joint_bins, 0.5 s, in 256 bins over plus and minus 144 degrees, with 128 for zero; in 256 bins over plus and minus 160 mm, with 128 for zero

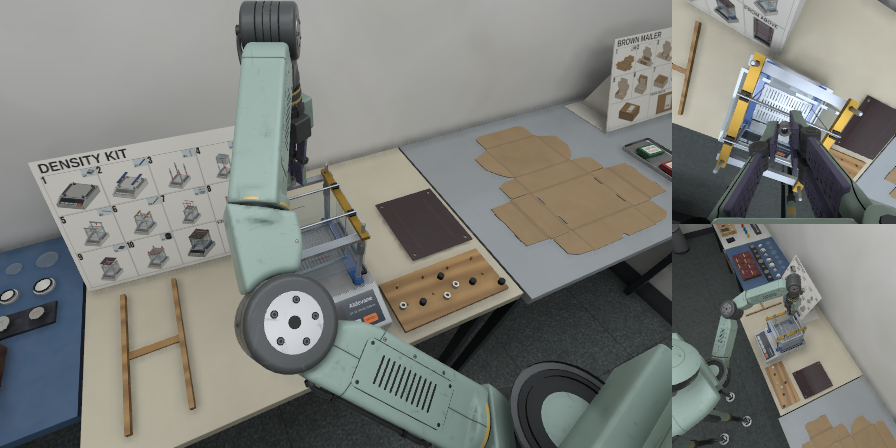R joints -43 116 70 72 68 116 -49, 749 14 1115, -1 -1 -100, 16 -99 1, 12. Torso joints 607. Base. Camera 325 251 1542, 50 -41 -76, -62 -79 1

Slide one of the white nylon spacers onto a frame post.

133 128 133 114 132 128 139 1 127 128 128 128
